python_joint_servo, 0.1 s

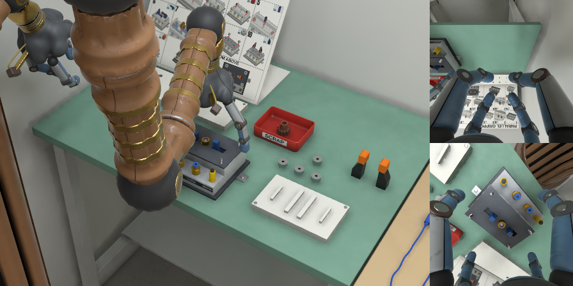R joints -28 7 -2 96 0 -103 -69, 522 7 105, 0 0 -100, -15 99 0, 195, tips 0 -106 179, 106 0 179, 0 110 179, -106 0 179. L joints 9 -37 3 144 3 -79 -48, 380 304 221, 46 6 -88, -72 61 -33, 50, tips 0 35 179, 35 0 179, 0 -35 179, -34 0 179. Torso joints 645. Base. Camera -348 -800 1102, 56 50 -66, 67 -74 0
right.servo_j([-0.480, 0.120, -0.032, 1.684, 0.008, -1.803, -1.209])
right.gripper.move(0.195)
right.move_thumb(0.000, -0.106, 0.179)
right.move_index(0.106, 0.000, 0.179)
right.move_middle(0.000, 0.110, 0.179)
right.move_ring(-0.106, 0.000, 0.179)
left.servo_j([0.161, -0.639, 0.051, 2.509, 0.057, -1.385, -0.836])
left.gripper.move(0.050)
left.move_thumb(0.000, 0.035, 0.179)
left.move_index(0.035, 0.000, 0.179)
left.move_middle(0.000, -0.035, 0.179)
left.move_ring(-0.034, 0.000, 0.179)
torso.move(0.645)
base.move(0.000, 0.000, 0.000)

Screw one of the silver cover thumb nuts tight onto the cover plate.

right.servo_j([-0.479, 0.120, -0.033, 1.686, 0.007, -1.808, -1.219])
right.gripper.move(0.194)
right.move_thumb(0.000, -0.104, 0.179)
right.move_index(0.104, 0.000, 0.179)
right.move_middle(0.000, 0.108, 0.179)
right.move_ring(-0.104, 0.000, 0.179)
left.gripper.move(0.049)
left.move_thumb(0.000, 0.034, 0.178)
left.move_index(0.035, 0.000, 0.178)
left.move_middle(0.000, -0.034, 0.178)
left.move_ring(-0.034, 0.000, 0.178)
